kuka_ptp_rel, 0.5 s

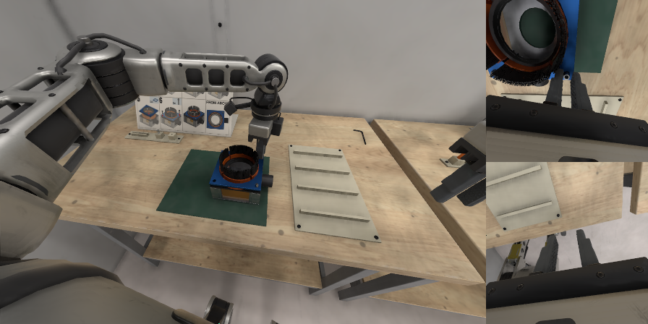R joints 100 65 -80 119 -77 105 48, 363 -263 179, 0 0 -100, 14 -99 0, 30. L joints 98 25 -97 89 -83 86 151, 472 81 91, 0 0 -100, 100 -4 0, 13. Torso joints 432. Base. Head 17 45. Camera 118 24 405, 67 21 -71, 30 -95 0

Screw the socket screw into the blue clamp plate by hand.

R: PTP_REL {A1 -0.01, A2 -0.04, A3 -0.02, A4 -0.06, A5 -0.02, A6 -0.01, A7 -0.02}
L: PTP_REL {A1 -1.88, A2 0.20, A3 2.56, A4 -0.23, A5 -1.56, A6 1.74, A7 -61.64}
L: GRIP(8.4)
